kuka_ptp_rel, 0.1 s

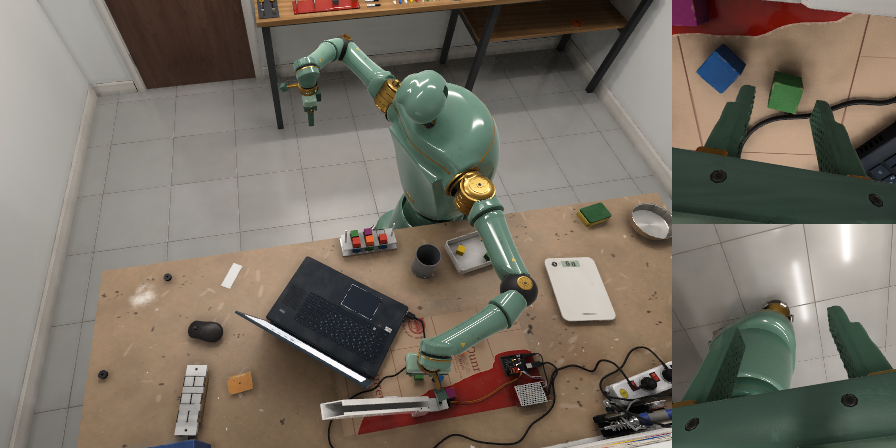R joints 139 88 -98 128 -126 135 8, 398 -392 912, 0 0 -100, -29 -96 0, 68. L joints 110 80 -91 78 125 -109 -84, 508 582 807, 0 0 -100, 89 -47 0, 46. Torso joints 142. Base. Camera 846 708 2036, -24 -47 -85, -89 45 0

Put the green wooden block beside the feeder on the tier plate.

L: PTP_REL {A1 -0.85, A2 0.01, A3 -0.15, A4 0.01, A5 -0.61, A6 1.39, A7 -0.66}
